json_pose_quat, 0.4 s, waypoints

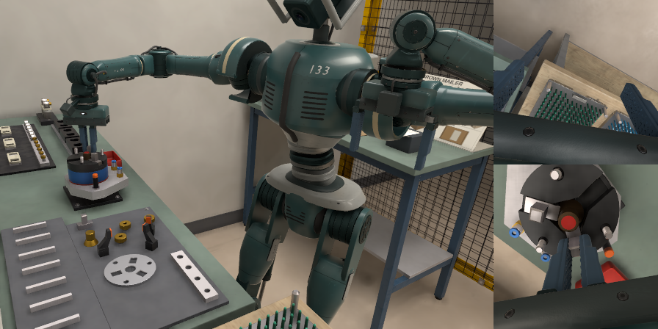R 394 -482 126, 0 0 -100, 69 -72 0, 11. L 253 291 302, 0 0 -100, 0 100 0, 110. Base. Camera 934 519 536, -72 -58 -38, -64 76 6
{"right": {"position": [0.394, -0.482, 0.126], "rotation": [0.001, -0.928, -0.373, 0.001], "gripper": 0.011}, "left": {"position": [0.253, 0.291, 0.302], "rotation": [0.000, -0.001, 1.000, -0.001], "gripper": 0.110}, "base": [0.000, 0.000, 0.000]}

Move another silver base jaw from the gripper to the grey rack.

{"right": {"position": [0.396, -0.477, 0.197], "rotation": [0.001, -0.928, -0.373, 0.000], "gripper": 0.000}}
